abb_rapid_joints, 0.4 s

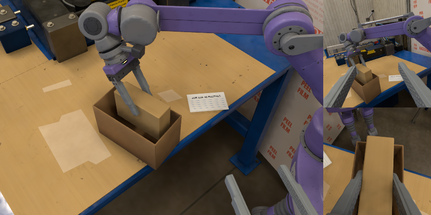R joints 1 40 88 16 112 33, 535 -128 170, -42 27 -86, 53 85 0, 50. L joints 42 -15 106 87 113 81, 309 162 356, 31 -95 -7, -95 -31 -6, 80. Torso joints 333. Camera 442 404 817, 5 -63 -78, -100 -8 0
T_ROB_R: MoveAbsJ [1.4,40.1,87.9,16.4,111.8,33.4], vmax, fine, tool0;
T_ROB_R: g_MoveTo 49.7;
T_ROB_L: MoveAbsJ [41.7,-14.7,106.1,87.1,113.3,81.4], vmax, fine, tool0;
T_ROB_L: g_MoveTo 80.0;
Set_torso [332.6];

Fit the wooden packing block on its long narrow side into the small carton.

T_ROB_R: MoveAbsJ [1.4,42.3,99.9,16.3,111.8,33.5], vmax, fine, tool0;
T_ROB_R: g_MoveTo 39.8;
T_ROB_L: MoveAbsJ [41.8,-14.7,106.1,87.1,113.3,81.4], vmax, fine, tool0;
